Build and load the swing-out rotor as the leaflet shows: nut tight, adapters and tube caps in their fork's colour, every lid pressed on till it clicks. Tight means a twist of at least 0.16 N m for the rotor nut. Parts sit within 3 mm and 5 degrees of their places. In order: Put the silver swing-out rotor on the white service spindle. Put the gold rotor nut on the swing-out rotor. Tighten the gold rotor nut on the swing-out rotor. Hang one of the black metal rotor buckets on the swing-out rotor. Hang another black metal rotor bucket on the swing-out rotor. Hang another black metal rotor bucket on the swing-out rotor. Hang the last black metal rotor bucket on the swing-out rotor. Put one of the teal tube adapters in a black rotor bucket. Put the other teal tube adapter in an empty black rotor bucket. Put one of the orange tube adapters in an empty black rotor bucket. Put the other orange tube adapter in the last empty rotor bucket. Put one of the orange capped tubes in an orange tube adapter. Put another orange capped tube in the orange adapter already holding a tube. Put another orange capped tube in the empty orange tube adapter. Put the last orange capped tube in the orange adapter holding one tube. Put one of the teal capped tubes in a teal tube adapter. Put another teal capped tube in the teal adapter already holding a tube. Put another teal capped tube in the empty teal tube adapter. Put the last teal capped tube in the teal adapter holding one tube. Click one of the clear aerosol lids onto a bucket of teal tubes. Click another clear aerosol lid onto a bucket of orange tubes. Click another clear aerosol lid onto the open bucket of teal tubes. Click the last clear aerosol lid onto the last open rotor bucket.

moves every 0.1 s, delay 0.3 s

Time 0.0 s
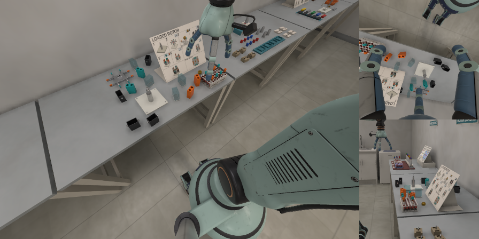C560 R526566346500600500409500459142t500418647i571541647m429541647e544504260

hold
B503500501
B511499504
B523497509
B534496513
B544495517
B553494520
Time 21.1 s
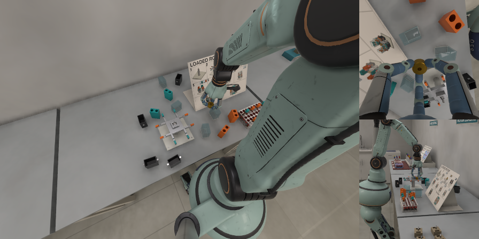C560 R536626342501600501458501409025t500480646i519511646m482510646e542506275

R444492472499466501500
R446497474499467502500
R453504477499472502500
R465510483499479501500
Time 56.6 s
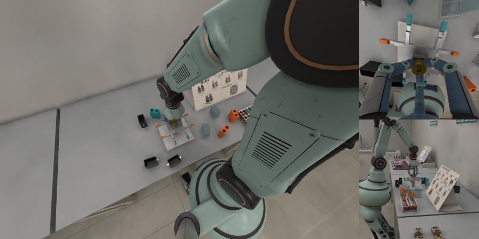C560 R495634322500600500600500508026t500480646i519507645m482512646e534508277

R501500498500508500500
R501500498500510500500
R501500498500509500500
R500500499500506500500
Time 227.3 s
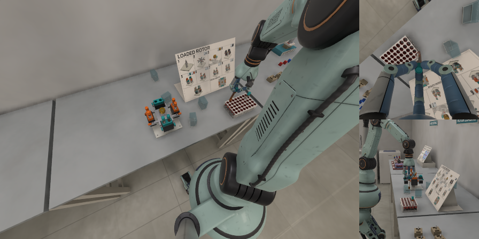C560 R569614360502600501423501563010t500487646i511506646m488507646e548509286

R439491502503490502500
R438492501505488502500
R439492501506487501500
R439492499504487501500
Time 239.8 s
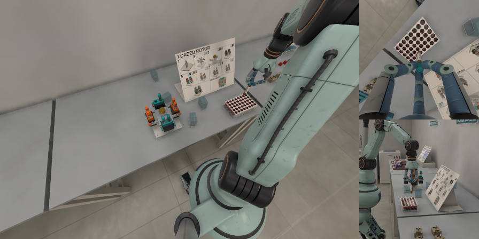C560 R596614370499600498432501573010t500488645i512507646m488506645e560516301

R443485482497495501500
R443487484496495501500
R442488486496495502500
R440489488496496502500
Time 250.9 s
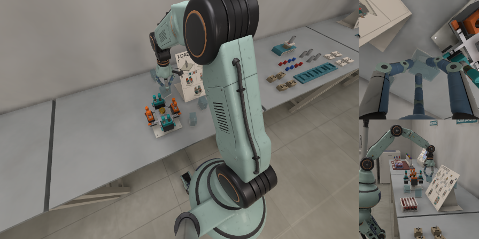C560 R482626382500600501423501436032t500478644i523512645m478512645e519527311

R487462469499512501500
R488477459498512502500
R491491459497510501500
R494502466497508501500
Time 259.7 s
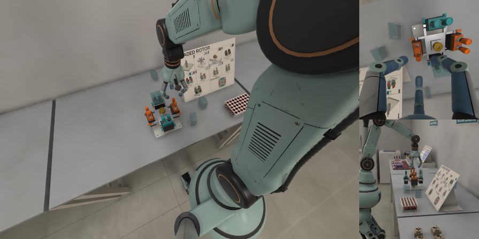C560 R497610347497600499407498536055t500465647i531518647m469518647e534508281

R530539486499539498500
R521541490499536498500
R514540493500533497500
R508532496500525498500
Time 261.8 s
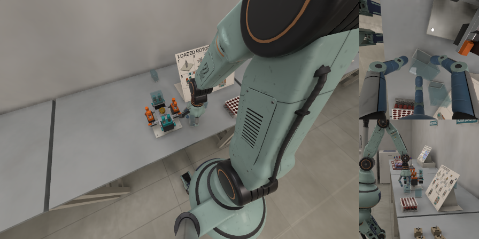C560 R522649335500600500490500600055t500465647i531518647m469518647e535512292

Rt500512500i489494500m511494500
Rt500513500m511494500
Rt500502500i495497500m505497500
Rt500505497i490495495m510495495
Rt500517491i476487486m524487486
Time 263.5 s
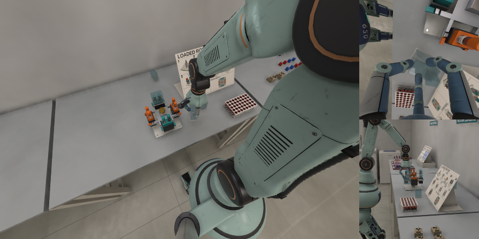C560 R519624336500600501485499599032t500478644i523512645m477511645e541506272

R467462512500492498500
R464479514500491499500
R466495513500491502500
R475505509500492503500t500524487i464483476m536483475
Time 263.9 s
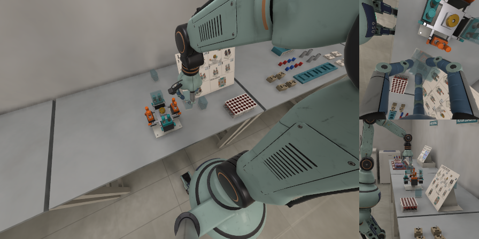C560 R510605339503600503475498597032t500478644i523512645m477512645e543505267

R485508506500493504500
R493506503
hold
hold
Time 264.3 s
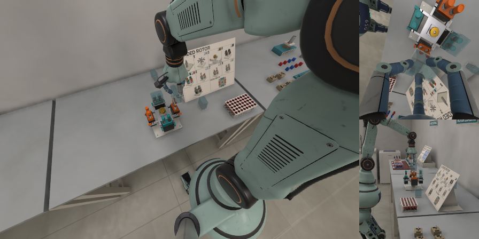C560 R497603344500600503462497592032t500479644i523512645m478512645e538506274

hold
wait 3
R500502501500499500500
R499505501
R499512501
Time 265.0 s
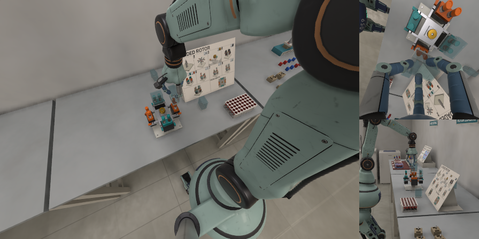C560 R496604344499600503461497592032t500479644i523512645m478512645e538506274

R500519500
R501522500
R500520500
R500514500
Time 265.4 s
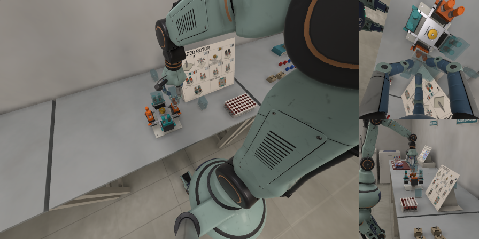C560 R496609344499600503461497592032t500479644i523512645m478512645e537507276

R500508500
R500504500i463483475m537484474
hold
R500500500
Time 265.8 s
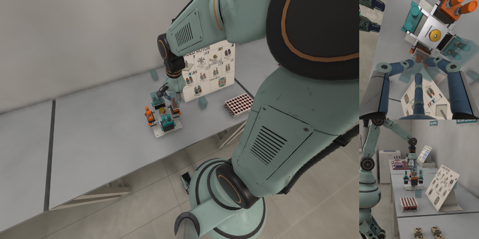C560 R496616344499600503461497592032t500479644i523512645m478512645e535508279

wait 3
R500502500
R500504499
R500505499
R500505500
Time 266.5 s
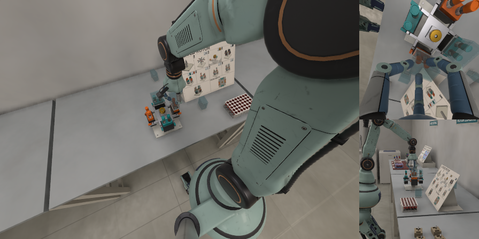C560 R496617345499600503461497592032t500479644i523512645m478512645e535508279

R500505501
R500505500
hold
Rt500523488i462484474
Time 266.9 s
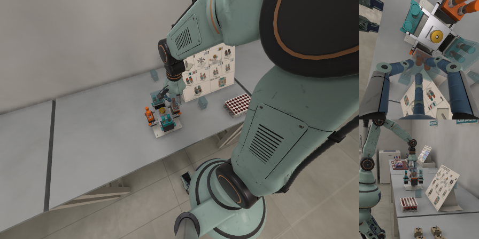C560 R496619344499600503461497592032t500479644i523512645m478512645e534508280

hold
hold
R500501500
R500503501
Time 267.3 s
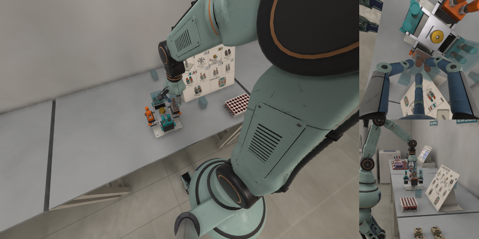C560 R496620344499600503461497592032t500479644i523512645m478512646e534508281

R499504502
R499505501
R500505500
R500505500
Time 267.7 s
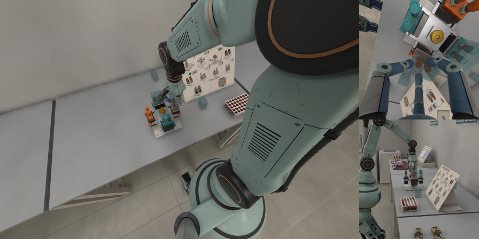C560 R496621345499600503461497592032t500479644i523512645m478512646e534509282

R500507500
R500509500
R500511500
R500512501t500524486i466481476m535481476
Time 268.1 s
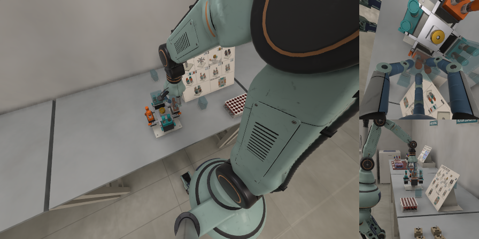C560 R496622345499600503461496592032t500479644i522512645m478512645e533509282

R499500501
hold
hold
hold
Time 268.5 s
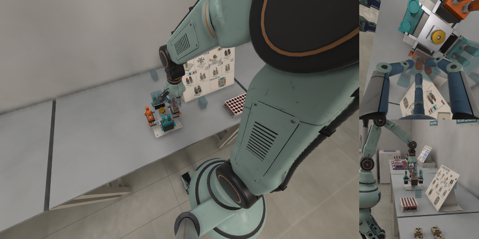C560 R496622345499600503461497592032t500479644i523512645m478512645e533509282

hold
hold
R500500500
hold
hold
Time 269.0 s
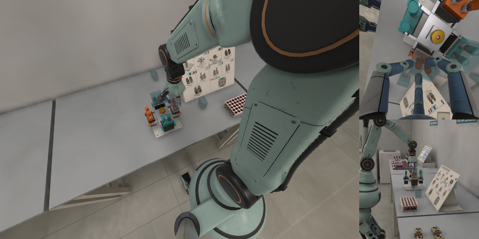C560 R496622345499600503460497592032t500479644i523511645m478512645e533509282

hold
Rt500520490i471485483m529484483
R500501500t500508497i488494495m512493495
Rt500499500i501500500m499500500
R500502500t500497500i502501500m498501500
Rt500496500i503502500m497502500
Rt500491501i506505500m494505500
Rt500490502i506505501m493506501
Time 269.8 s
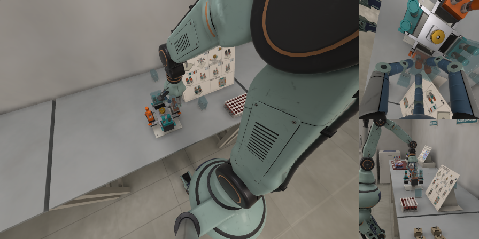C560 R496622345499600503461497592037t500476644i525512645m475512646e533509282

Ri504503501m496504501
hold
hold
R500499500t500499500i500501500
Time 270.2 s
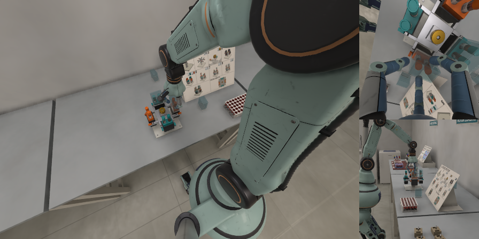C560 R496622345499600503461497592052t500467646i530517646m470517646e533509282

hold
R500498500
R500497500
R500496500
R500495500
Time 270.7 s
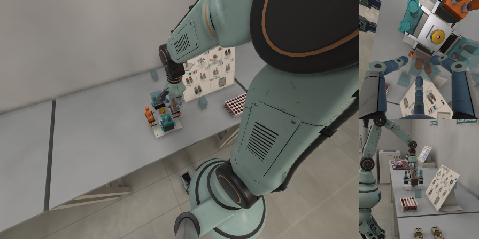C560 R496622345499600503461497592055t500465646i531518646m469518646e533509282

R500492500
R501485501
R504479502
R516479508499501500500
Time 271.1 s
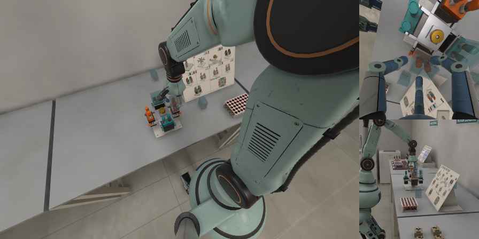C560 R496619345499600503461497592055t500465646i531518646m469518646e534508281

R531484515
R541499521499501500500
R545516522499501499500
R546526523
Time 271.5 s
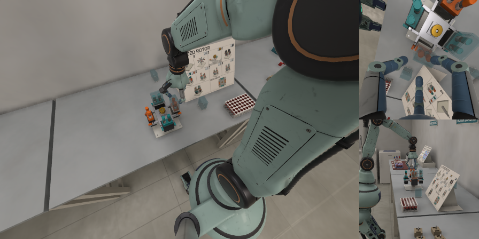C560 R503611348499600502461497592055t500465646i531518646m469518646e538507278

R544531523
R541535521499501499500
R538538519
R532537517
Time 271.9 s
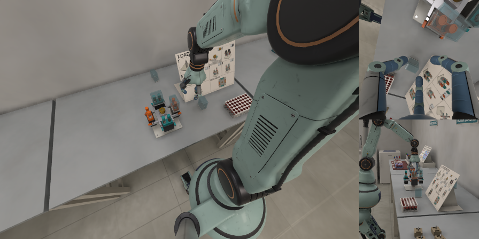C560 R523621358499600501462499593055t500465646i531518646m469518646e538510286

R525534513
R517526508
R511518505500500499500
R505510502
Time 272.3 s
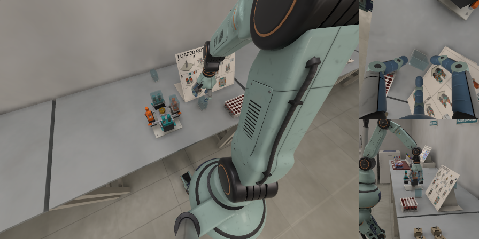C560 R537636365499600500463500593055t500465646i531518646m469518646e540515300

hold
hold
R500500500
hold
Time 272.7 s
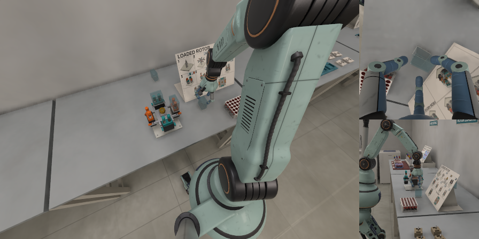C560 R540641366500600499463501593055t500465646i531518646m469518646e541518304

hold
R501506500500501500500
R502512499501502500500
R502516500
R500515500
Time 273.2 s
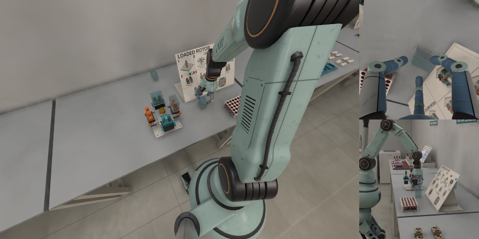C560 R541642366500600500463500593055t500465646i531518646m469518646e541518305

R500512500
R500507500
R500503500
R500501500
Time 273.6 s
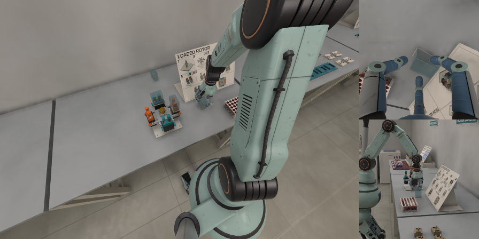C560 R541649366500600500465500594055t500465646i531518646m469518646e541520308

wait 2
Rt500511500i490494500m510494500
hold
Rt500511500i490494500m510494500
Rt500501500i497499499m503498499
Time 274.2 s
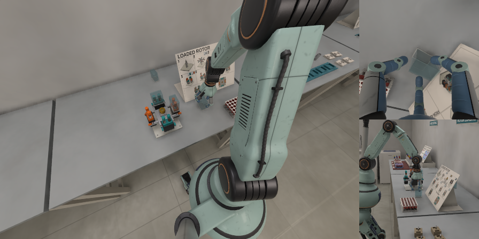C560 R541649366500600500465500593055t500465646i531518646m469518647e541521309

Rt500509495i485492492m516492492
Rt500521489i471484482m529484482
Rt500527484i464481475m536481474
hold
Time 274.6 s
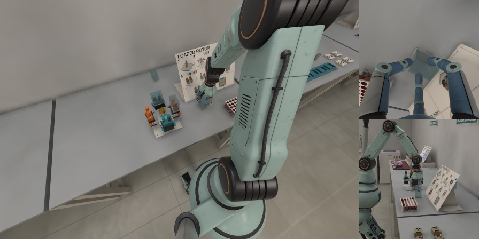C560 R541649366500600500465500593038t500475647i524513647m476513647e541521309

R499494499500498500500t500525486m535482476
R497483497500495500500t500524487
R493469494500490500500
R488458489500482501500
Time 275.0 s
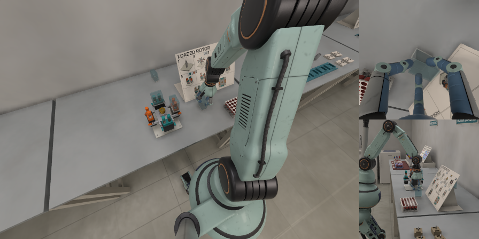C560 R541649366500600500464500593033t500478644i523512645m478512645e541520308

R484450486500476501500
R482446484500473501500
R479446482500472502500
R475447480500470502500
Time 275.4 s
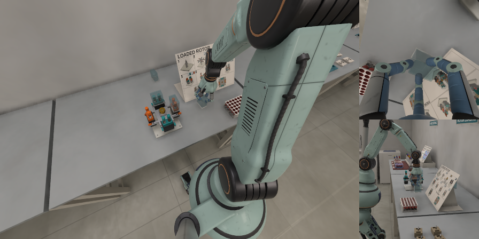C560 R538637364499600501450499586033t500478644i523512645m478512645e541515299

R472451477500470501500
R468456474500471501500
R462463470500471502500
R457470466500470502500t500523488i464483476
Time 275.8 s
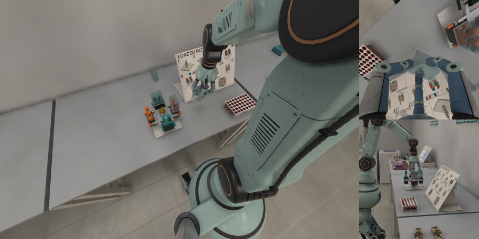C560 R527611355497600501415497553033t500478644i523512645m478512645e541506276

R455483464500470501500
R452495463499467500500
R454506466499468500500
R460515472499473500500
